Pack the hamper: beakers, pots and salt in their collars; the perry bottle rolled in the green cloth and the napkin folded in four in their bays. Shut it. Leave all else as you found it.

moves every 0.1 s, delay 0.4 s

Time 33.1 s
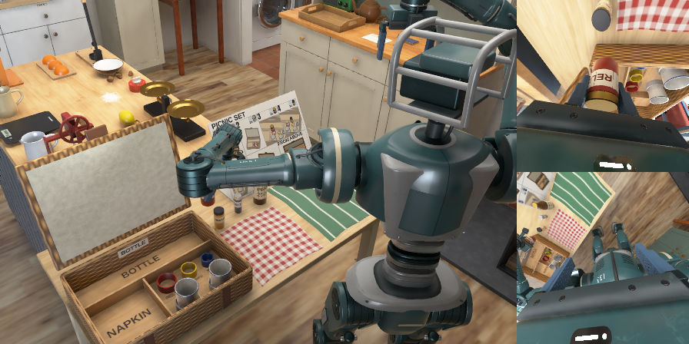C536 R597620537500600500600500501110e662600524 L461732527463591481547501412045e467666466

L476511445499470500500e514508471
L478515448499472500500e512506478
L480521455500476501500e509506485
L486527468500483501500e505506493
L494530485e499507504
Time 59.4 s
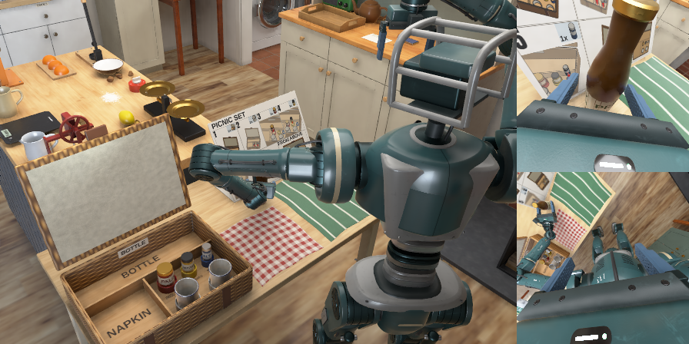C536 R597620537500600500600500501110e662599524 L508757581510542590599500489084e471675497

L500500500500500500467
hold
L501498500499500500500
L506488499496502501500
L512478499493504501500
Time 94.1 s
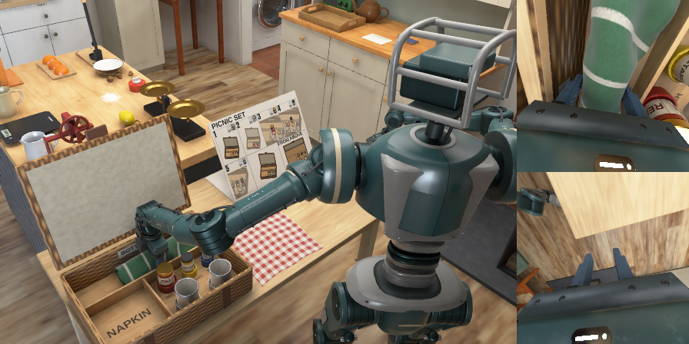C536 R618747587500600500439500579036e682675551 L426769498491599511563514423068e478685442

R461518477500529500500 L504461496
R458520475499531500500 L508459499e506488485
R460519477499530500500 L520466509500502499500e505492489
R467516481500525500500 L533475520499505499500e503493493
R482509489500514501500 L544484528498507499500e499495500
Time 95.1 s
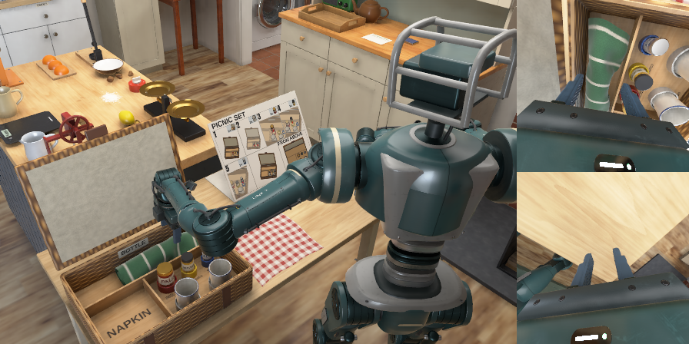C536 R593759572500600500501500600036e663686552 L446745508493599510555512417068e480676435

L552505534499509498500e483492536
L552506534499508499500e482486545
L552508533499508499500e482476555
L552510533498509499500e486477565
L553510533498509499500
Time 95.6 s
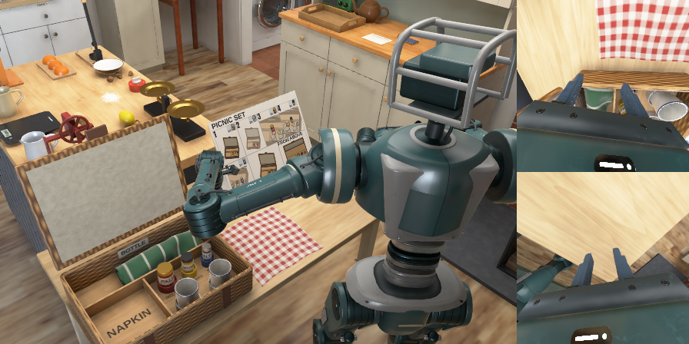C536 R593759572500600500501500600036e663686552 L472744524496600508542509410068e474674445

L554510533499509499500
L554510533499508498500
L552509533499508499500
L552509533499509499500
L553509533499509499500
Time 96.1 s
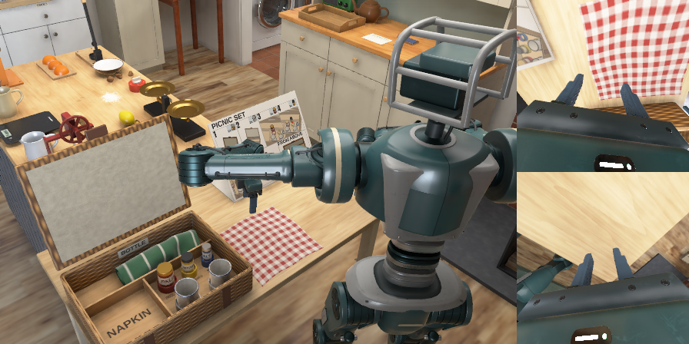C536 R593759572500600500501500600036e663685552 L505750544498600505525505403068e467664486

L553509533498508499500
L552509532499508499500
L549509530499508500500
L541507525499507500500e536506535
L523503514500504499500
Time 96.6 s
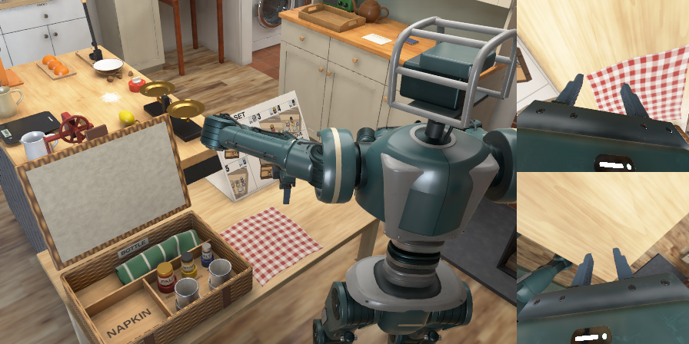C536 R593759572500600500501500600036e663685552 L531755560499600502510502401068e477664515

hold
hold
L499500500
hold
hold
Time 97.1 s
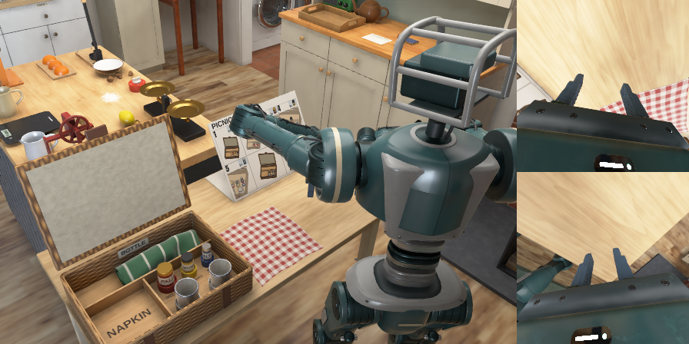C536 R593759572500600500501500600036e663685552 L551759572500600500499500400068e495668537

L499500500
hold
hold
hold
B499500504
B498500513
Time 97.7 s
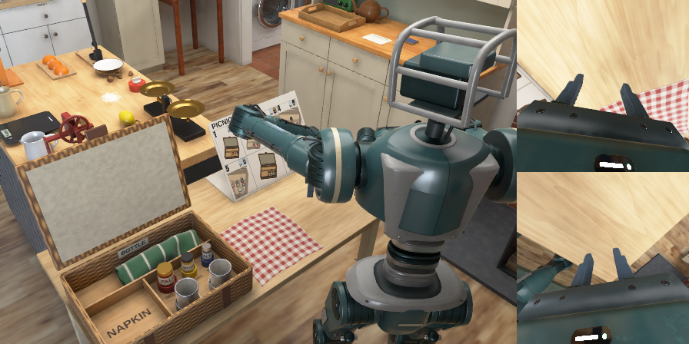C536 R593759572500600500501500600036e663685552 L550759572500600500499500400068e495668536

B498500526
B497501538
L499501500 B495501549
B494501558
B494501565
B494501570
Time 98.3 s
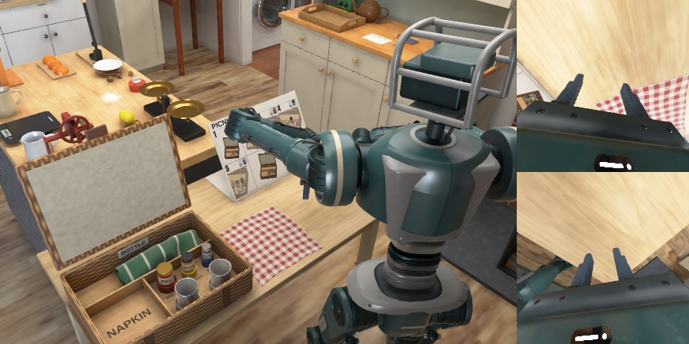C536 R587759571499600500495500600036e659685554 L544759569500600500505500400068e492668531

B493500574
B493500574
B493501572
B494501568
B495501562
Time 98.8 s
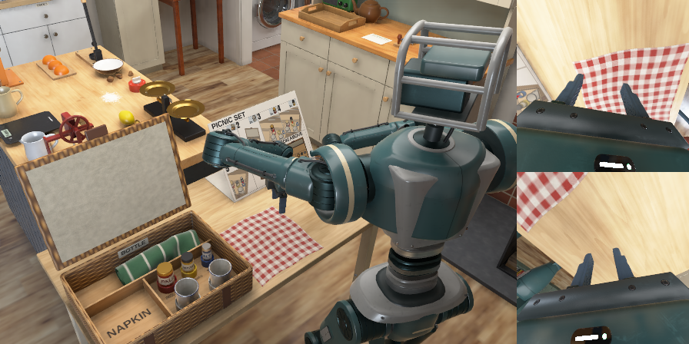C536 R561759561500600500471500596036e637685561 L520759548500600500529500404068e479668501

B495501554
B496501544
R500500500 B497500532
B498500520
hold
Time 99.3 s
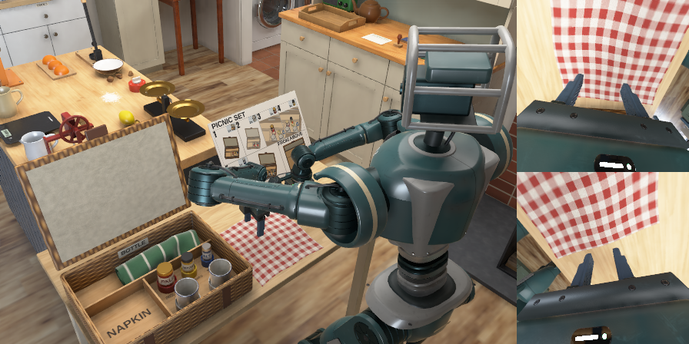C536 R537759543500600500447500585036e609685564 L501759521500600500553500415068e474668463

hold
hold
hold
hold
R500510501 L501509500500500500468
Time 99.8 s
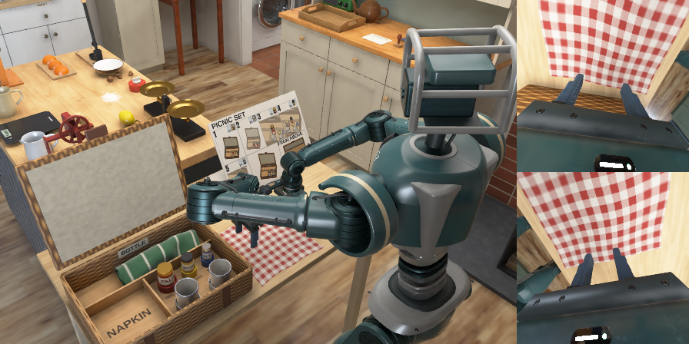C536 R531759536500600500440500580036e598685563 L497759511500600500560500420068e475668448

R500519503 L502519501
R500523504 L502523501500499500500
R500523504 L501523501
R500522503 L501521500
R499520502 L501519500
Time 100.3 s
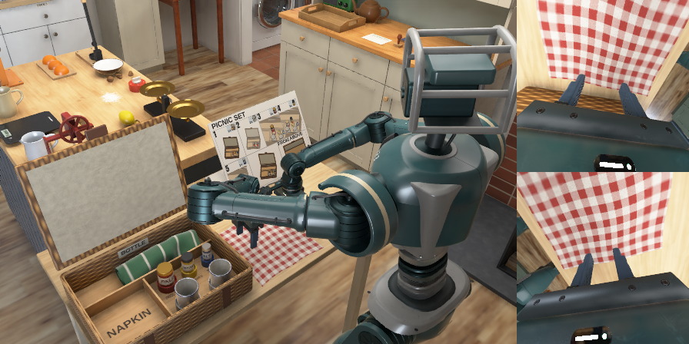C536 R531762537500600500440500580036e599686562 L497762511500600500560500420058e475669449

R499518501 L500517500
R500514501501500500500 L501514500
R500508500 L500508501
R501507500 L500506500
hold
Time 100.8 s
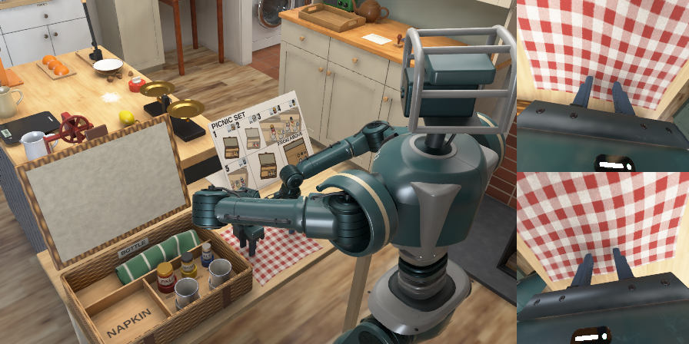C536 R530774538500600499440501580036e598693559 L498773511500600500561500421036e477676452

L500506500500500500500
hold
R501507500500500500490 L500505500500500500490
R501505500500500500490 L500504500501500500490
R501503501500500500490 L500502500501500500490
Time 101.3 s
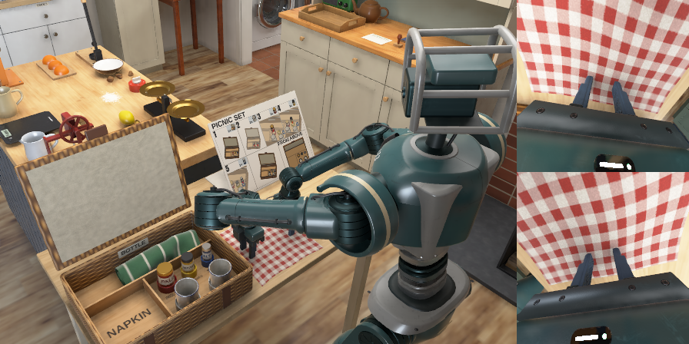C536 R530775538500600500440500580036e597694558 L498775511500600500561500421036e477677453

R501502501500500500490 L499502500500499500490
R500502501500500500490 L499502500500499500490
R500502501500501500492 L500502500501500500491
R500502500500501500493 L500502499500500500492
R501502500
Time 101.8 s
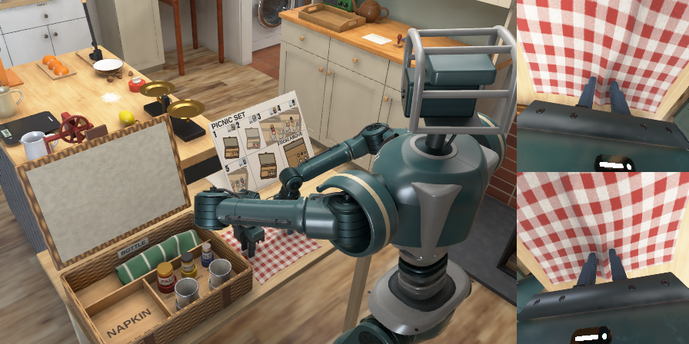C536 R530775538500600500440500580019e597694558 L498775511500600500561499421021e477677453

R501502500500500500495 L499502499500500500495
hold
hold
R500490501 L499490500e498491499
R499477502 L498477501e496484497
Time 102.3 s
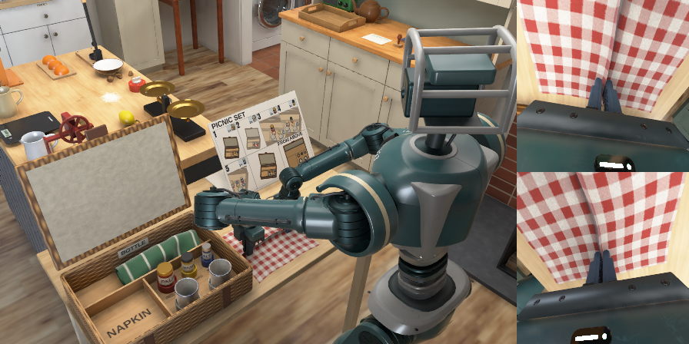C536 R530775538500600500440500580002e598694558 L498775511500600500561500421002e477677453

R497467505e500481510 L497467504e496481495
R495463507e499478509 L495463506
R492461510e498478507 L492460510
R490459512 L490458513
R489457513 L489457514
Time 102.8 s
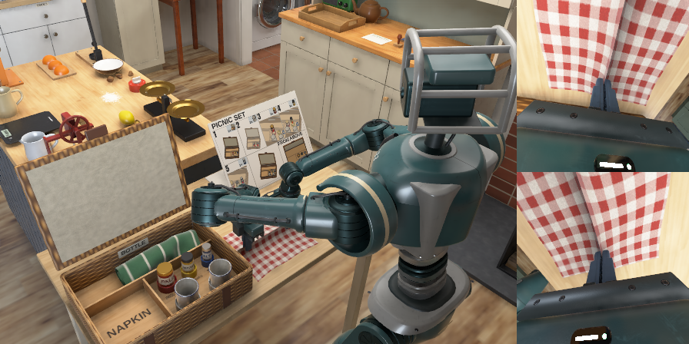C536 R530769539500600500440500580002e598692560 L497768512500600500561500421002e477674452

R490461512 L490461512
R498484502502499502500 L497484503502500502500
R506509492505500504500 L505509493505500504500
R511521487506500505500 L511522486506500505500
R512524485507500505500 L513524484507500505500e498508489
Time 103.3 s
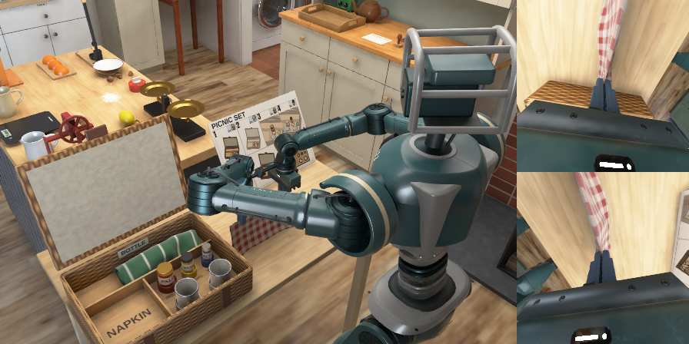C536 R525746545500600500440500580002e597680563 L492745518500600500561500421002e475663451

R514525483507500505500 L514525483507500506500e498508489
R515524482508500506500 L515525482508500507500e499513490
R515524482509500506500 L515524481508500507500e499515489
R515523482508500506500 L515523481508500506500e500517490
R514520484507500505500 L513520484507500505500
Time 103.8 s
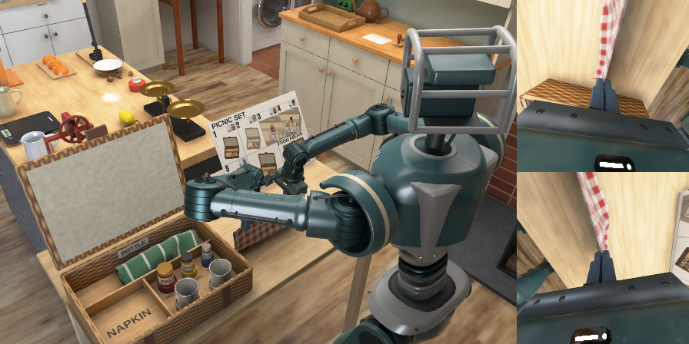C536 R529752540492599510441487579002e600681565 L496752513492599510561513422002e474664446

R512517486506500505500 L512518485506501505500
R512516486506500504500e497509494 L511516486506501505500
R512515486506500504500 L511516486506500505500
R511514487506500504500 L511515486505500505500
R511513488505500504500 L510513487505500504500
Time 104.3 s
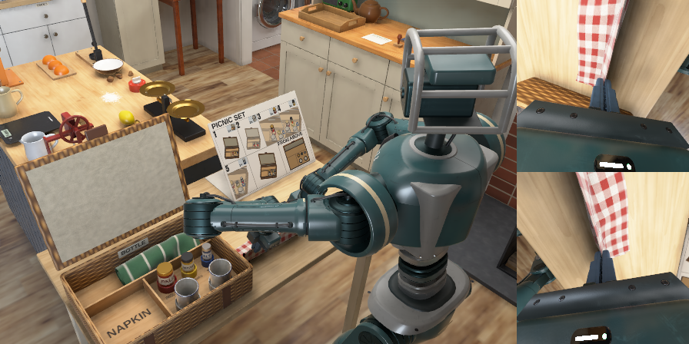C536 R537764530481595525443469576002e601688563 L504764503481595525558531425002e474672440

R507508492503500502500 L506508492
L502503497501500501500
hold
hold
hold
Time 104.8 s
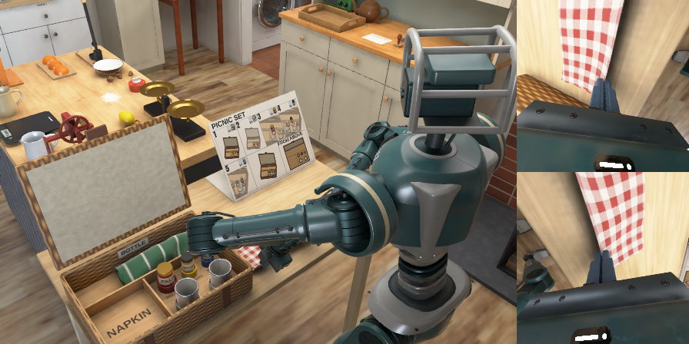C536 R543772523474590534446457572002e600694560 L511771496474590534555543429002e475682437

hold
R500501501
hold
R501501501501500500500
hold
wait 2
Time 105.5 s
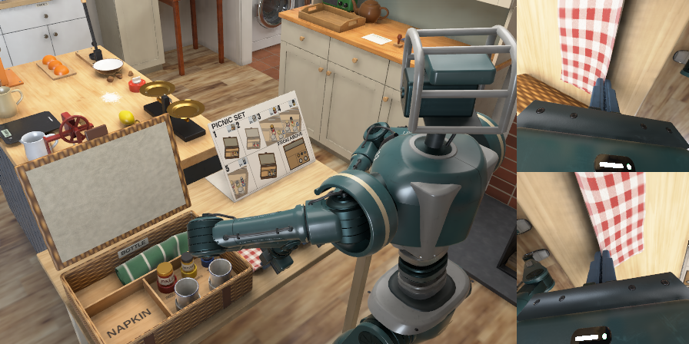C536 R543772523474590535446457572002e600695559 L511772496473590535555544429002e476683436

R500500500500500500522 L499500500500500500522
hold
hold
hold
hold
hold
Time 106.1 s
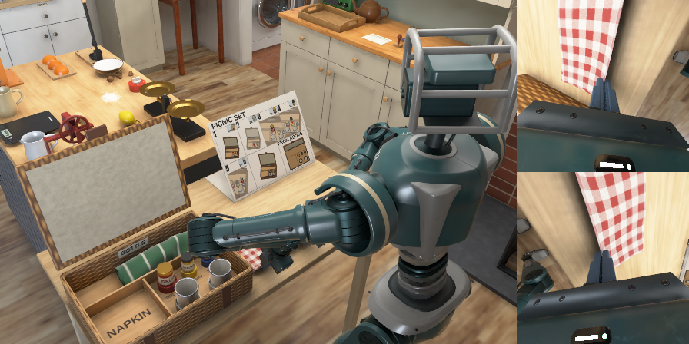C536 R543772523474590535446456572010e600695559 L510772496473590535555544429009e476683436

R502494498498500499500 L502494498498499499500
R504483495495500497500 L505483496495498496500
R511475500493504496500 L506478498493492494500
R521472510493511496500 L507481504493482493500e499490516
R530472521493518496500 L507487510494474493500e502497523
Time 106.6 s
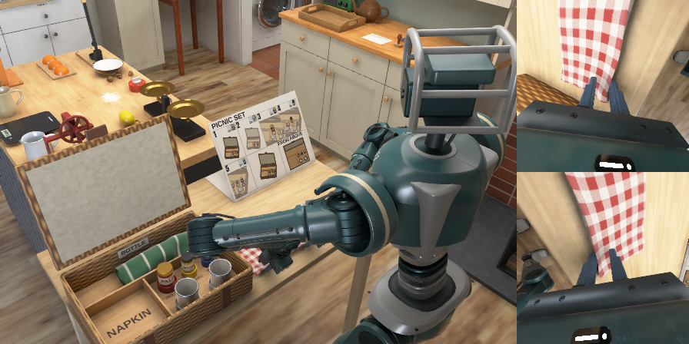C536 R544771523474590534446457572024e600694560 L511771495474590533556543429024e475682436

R535474529493523498500 L505492513495471494500e504503523
R538475533493526499500 L505496514496471494500e505506521
R539475534494527499500 L505497514498471494500e505506517
R539475534494527500500 L505496514499470494500
R539475534494526501500e556481512 L506496515499470493500
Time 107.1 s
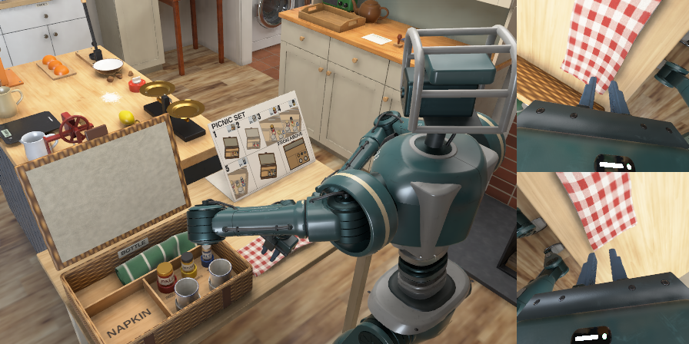C536 R554758528486595527460470586024e608689567 L514762497477596516579528446024e475678442

R538475534494526501500e556480507 L507497515499471493500
R537475533494526502500e557481501 L505497515500471494500
R537475533494526502500e558480496 L505497516502471494500
R537474534495526503500 L506496516502471494500
R537474534496526504500 L506496517503471494500
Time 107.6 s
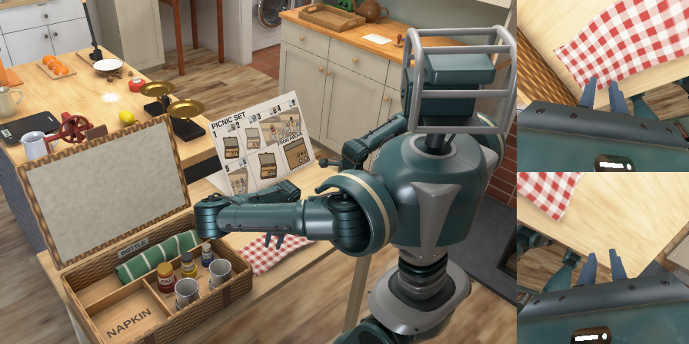C536 R576743547497598519508481598024e637680577 L517760505485599500599515497024e478682451

R537475534496526504500 L506497517504471494500
R535475533496525504500 L504497513503478495500
R533476531497524504500 L502498506501490498500
R524483523498517503500
R511493510499507501500
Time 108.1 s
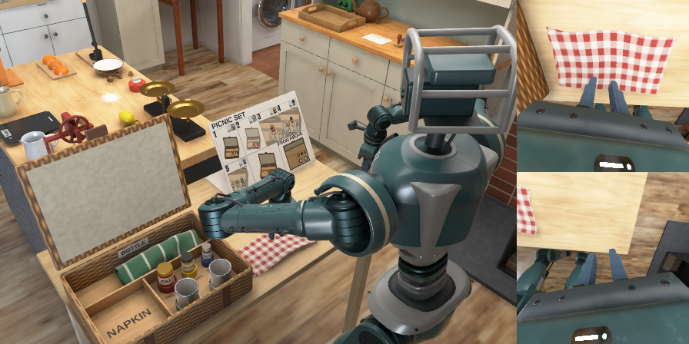C536 R599728567497600509560495580024e675668570 L520758515498600499583502556024e481687455

R502499502
hold
hold
L500506500500500500540
L499512500500501500540
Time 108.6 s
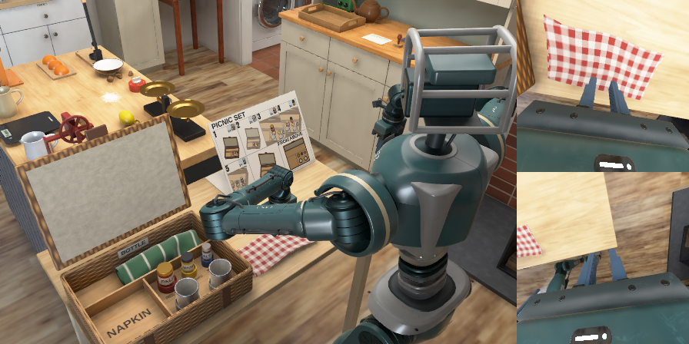C536 R609720577494600506578500562024e687664563 L521758517500600500577500564024e481687455

L499515500500501500540
L499514500500501500540e502503502
L500513500500501500540
L499513500500501500539
L499514500
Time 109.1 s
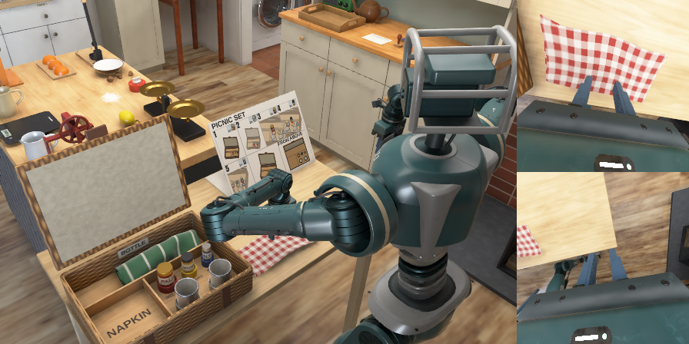C536 R609720577495600507578500562024e687664563 L520761517500600500578500563042e481688455

L499514500501501500500
L500514499
L500514500500501500500
L500515500
L500515500
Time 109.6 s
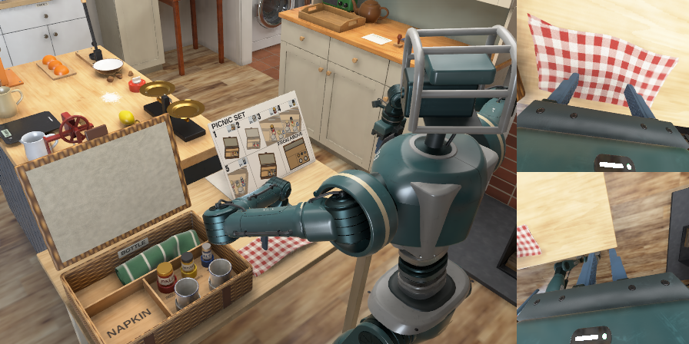C536 R609720577495600507578500562024e687664563 L520769517500600500579500562087e483691456

L499509500
hold
hold
hold
L500505499500500500490
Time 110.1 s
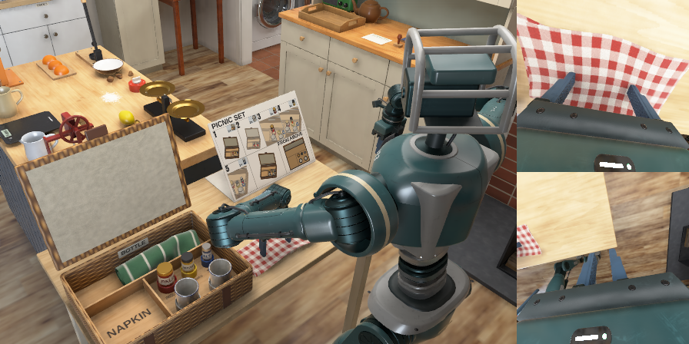C536 R610720577494600507578500562024e687664563 L520775517500600500579500561095e485694456

L500503499500500500490
L499502499500500500490
L499502499500500500490
L500502500500500500490
L500502500500500500490
